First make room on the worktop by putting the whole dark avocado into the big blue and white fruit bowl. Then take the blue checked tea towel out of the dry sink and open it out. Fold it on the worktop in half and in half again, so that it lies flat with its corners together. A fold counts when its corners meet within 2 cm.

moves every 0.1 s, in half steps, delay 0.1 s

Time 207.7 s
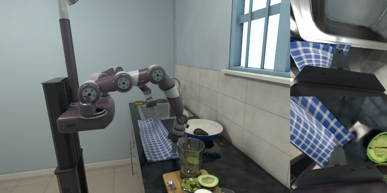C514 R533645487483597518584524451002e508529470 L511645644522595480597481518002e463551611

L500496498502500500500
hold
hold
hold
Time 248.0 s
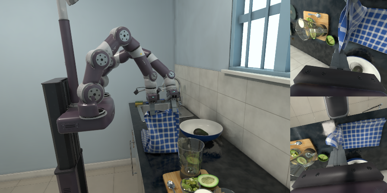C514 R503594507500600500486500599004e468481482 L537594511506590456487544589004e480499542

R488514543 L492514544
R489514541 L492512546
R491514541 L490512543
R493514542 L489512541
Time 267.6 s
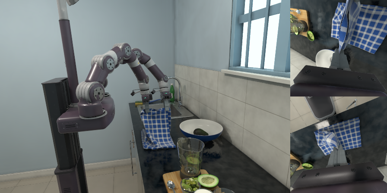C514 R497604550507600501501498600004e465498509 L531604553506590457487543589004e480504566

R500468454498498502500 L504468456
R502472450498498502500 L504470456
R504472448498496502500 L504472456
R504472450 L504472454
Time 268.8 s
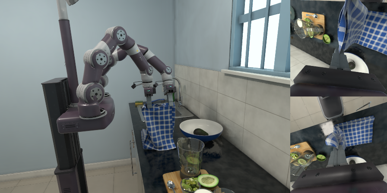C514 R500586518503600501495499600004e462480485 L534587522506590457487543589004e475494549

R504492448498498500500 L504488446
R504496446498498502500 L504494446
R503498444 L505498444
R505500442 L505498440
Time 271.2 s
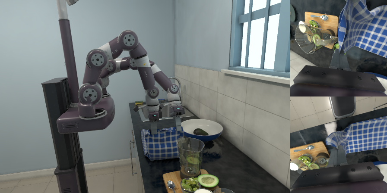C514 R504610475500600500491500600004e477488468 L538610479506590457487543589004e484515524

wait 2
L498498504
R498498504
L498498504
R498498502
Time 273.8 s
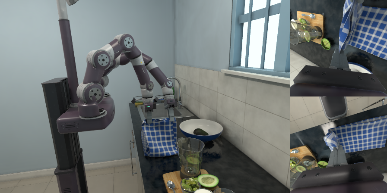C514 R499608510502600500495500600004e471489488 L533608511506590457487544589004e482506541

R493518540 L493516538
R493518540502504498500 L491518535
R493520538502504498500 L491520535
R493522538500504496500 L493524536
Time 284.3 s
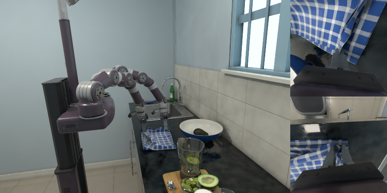C514 R486650578507599515471488595023e463541527 L530652577506590457487544589004e486547582

hold
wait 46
R500498498500500500490
R500498498500500500490
R498498496502500500490
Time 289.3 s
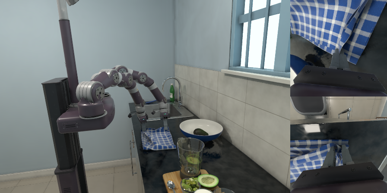C514 R486650578507599515471488595022e463542527 L530652577506590457487544589004e486547582

hold
R498498498
hold
hold
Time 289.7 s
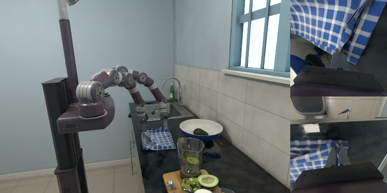C514 R486650578507599516471487595012e463541527 L530652577506590457487544589004e486547582

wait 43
R498498498500500500494
R498498496500500500494
hold
hold
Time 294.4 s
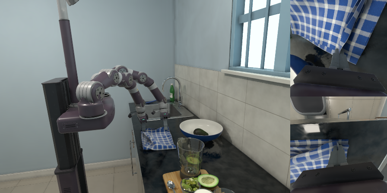C514 R486650578506599515471487595004e463541527 L530652577506590457487544589004e486547582

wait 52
R498496500500502500500
R496494502500504500500
R494490505502506500500
R493488509504508500500
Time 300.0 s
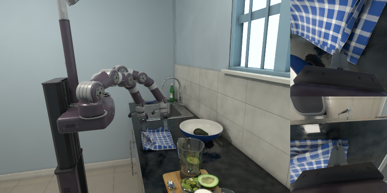C514 R486650578507599515473487595004e463541527 L530652577506590457487544589004e486547582

R491490511504508502500
R491492513504510502500
R489494513504510502500
R489494511502508502500
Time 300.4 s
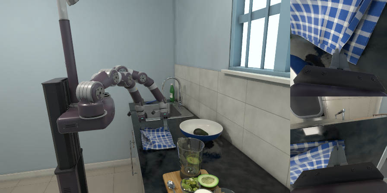C514 R485648581507598517479484597004e462540527 L530652577506590457487544589004e486547582

R489494507502506500500
R490496505502504500500
R492498501502502502500
hold
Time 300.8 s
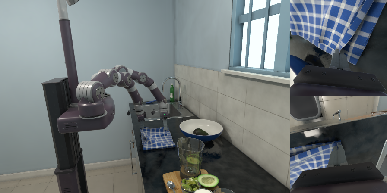C514 R483647583507598518484483597004e460541528 L530652577505590457487544589004e486547583

R496498498
hold
hold
R496500498 L504498498506500499500
R498500496 L504498498512500499500
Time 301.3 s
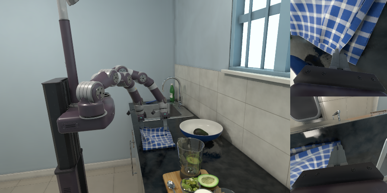C514 R483647583507598518485483597004e461541528 L530652577505590457487544589004e486547583

R500502496 L504498496518498501500
R500506494 L502498496522498502500
R502508494 L502498498524500502500
R504506494 L502498498524500502500
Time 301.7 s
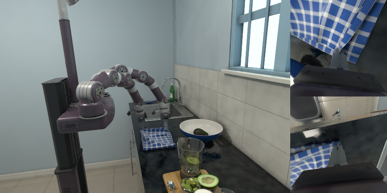C514 R484648583507598518485483597003e461542528 L530652577504595468486532594004e488543579

R504504494 L500498500520500502500
R502502496 L500498498516500503500
hold
hold
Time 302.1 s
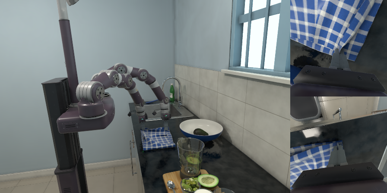C514 R485650583506598518485483597003e462543527 L531652577502598482486518597004e489540574

hold
L498498504500500498514
L497496510502500498520
L497496512
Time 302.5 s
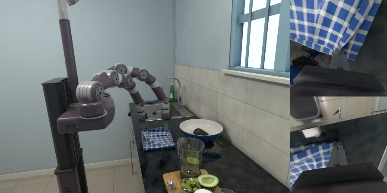C514 R485650583506598519485483597003e462543527 L531652577502598483486518597014e489540574

L497496510500500500511
L495498510
L495498512500500500512
L497496512
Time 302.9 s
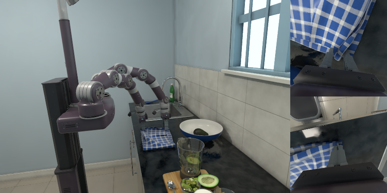C514 R485650583506598519485483597003e462543527 L530652580502598483486517598035e489540575

L497496512500500500512
L495496510
L495496510502500500511
L497496510
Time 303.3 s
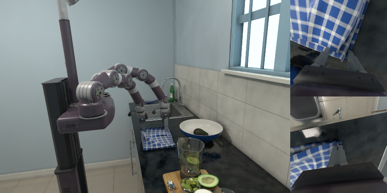C514 R485650583506598519485483597003e462543527 L530652583502598483486518597058e488540577

L497496510500500500500
hold
hold
hold
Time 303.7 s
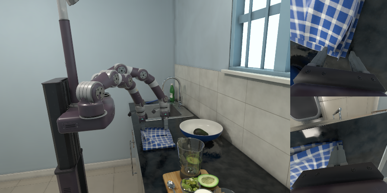C514 R485650583506598519485483597003e462543527 L530651586502599483486517598069e488540579

L498490496500500500503
L498482496500500500488
L498480496502502500500
L497484492504506500466
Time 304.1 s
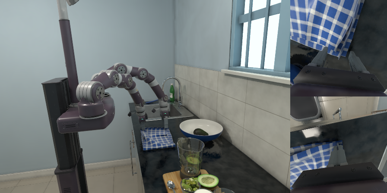C514 R485650583506598519485483597003e462543527 L530649585502599483486517598057e488539578

L497492484506512499500
L498500478508516499494
L498504478506512499500
L499504486
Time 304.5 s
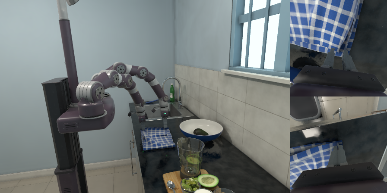C514 R485650583506598519485483597003e462543527 L529649582501599488496512599028e488536575

L499502494
hold
L498498498
hold
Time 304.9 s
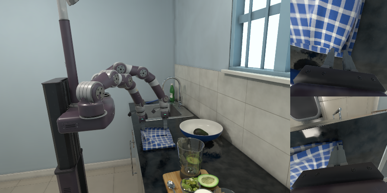C514 R485650583506598519485483597003e462543527 L529649581502599488496512599028e489537574

hold
L498500498
L498504498
L498506498
L498506498
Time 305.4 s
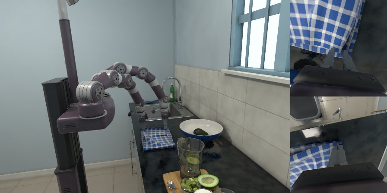C514 R485650583506598519485483597003e462543527 L529650581502599488496512599028e489537574

L498506498
L498506498
L498506498
L498506498
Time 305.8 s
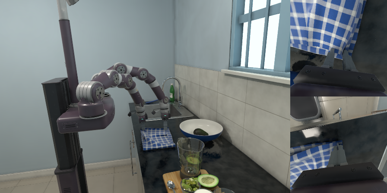C514 R485650583506598519485483597003e462543527 L529652581502599488496512599028e489539574

L498506496
L498506496
L498506496
L498506498
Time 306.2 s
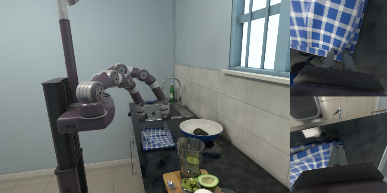C514 R485650583506598519485483597003e462543527 L529654581501599488496512599028e489541574

L498504498
L498496498
hold
L498500498
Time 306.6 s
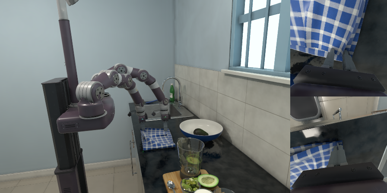C514 R485650583506598519485483597003e462543527 L529654581502599488496512599028e489541574

hold
hold
hold
L498498498506500500500
L498498498512500501494
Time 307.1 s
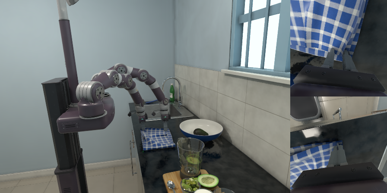C514 R485650583506598519485483597003e462543527 L529654581502599488496512599028e489541574

L498498500
L498498502502500500495
L498498504
L498498504500500500495
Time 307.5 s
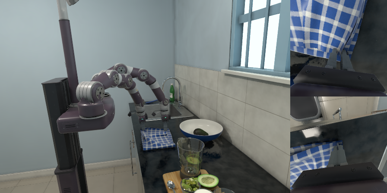C514 R485650582506598519485483597003e462543527 L529654581501600493496507600017e490541572

L498498504
L498498504500500500497
L498498502
L498498502502500500495
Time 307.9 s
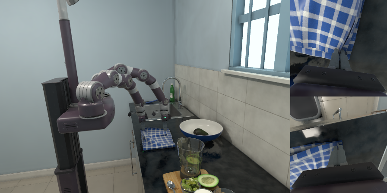C514 R485650583506598519485483597003e462543527 L529655582501600493496507600008e489541573

L498498504
L498498504500500500500
hold
L498498500
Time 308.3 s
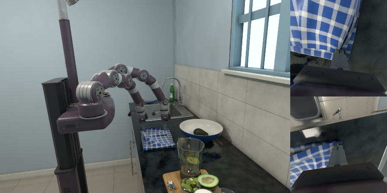C514 R485650583506598519485483597003e462543527 L529655583501600493496507600002e489541574

hold
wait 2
L498494498
L498490500
L498486500
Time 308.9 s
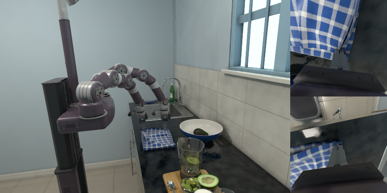C514 R485650583506598519485483597003e462543527 L529654584501600493496507600002e489541574

L498486498
L498488498
L498490500500498500500
L500494506498494500500
